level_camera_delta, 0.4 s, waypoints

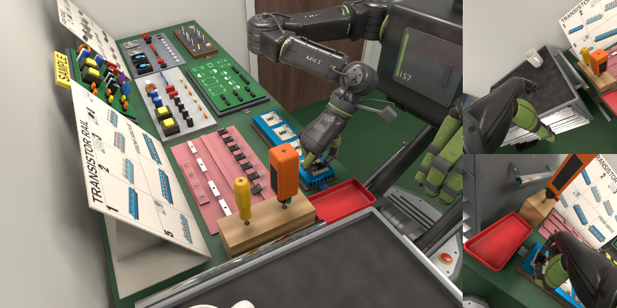R 152 596 576, 0 100 0, -86 0 -51, 11, tips 17 29 106, 17 65 109, 6 45 64, -10 42 57, -22 42 52. L 245 307 293, 0 100 0, 87 0 49, 96, tips 15 12 123, 21 -106 124, 4 -106 125, -13 -107 122, -28 -104 102. Base. Camera 1431, -7 68 73, 100 10 0

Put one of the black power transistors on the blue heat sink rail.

R490492496500508501496t500501500i501494497m500500501r501499500l500500500 L500500500500500500500 B500501500
